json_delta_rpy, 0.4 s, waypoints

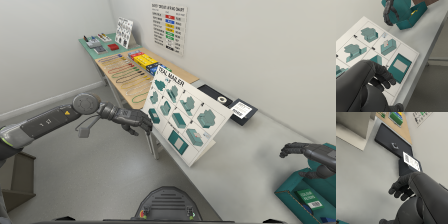R 223 -449 959, 11 0 -99, 92 39 10, 52, tips 15 13 125, 21 80 126, 4 80 126, -12 81 121, -28 83 109. L 340 114 967, 0 -26 -96, 0 96 -26, 38, tips 15 -20 124, 21 -73 125, 4 -73 125, -12 -73 121, -28 -75 109. Base. Camera 89 0 1383, 67 1 -74, 1 -100 0

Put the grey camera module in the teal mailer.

{"right": {"position": {"x": 152.6, "y": 63.3, "z": 0.9}, "rotation": {"roll": 8.0, "pitch": -2.1, "yaw": -6.4}, "grip": 0.61, "thumb": {"thumb_x": 0.0, "thumb_y": -4.1, "thumb_z": 0.0}, "index": {"index_x": 0.0, "index_y": 4.4, "index_z": 0.0}, "middle": {"middle_x": 0.0, "middle_y": 4.4, "middle_z": 0.0}, "ring": {"ring_x": 0.0, "ring_y": 3.3, "ring_z": 0.0}, "little": {"little_x": -0.1, "little_y": 3.7, "little_z": 0.0}}, "left": {"position": {"x": 0.3, "y": -0.1, "z": -0.1}, "rotation": {"roll": 0.0, "pitch": 0.1, "yaw": 0.0}, "thumb": {"thumb_x": 0.3, "thumb_y": -0.4, "thumb_z": 0.0}, "ring": {"ring_x": 0.1, "ring_y": 0.7, "ring_z": 0.1}, "little": {"little_x": 0.0, "little_y": 0.7, "little_z": 0.1}}}
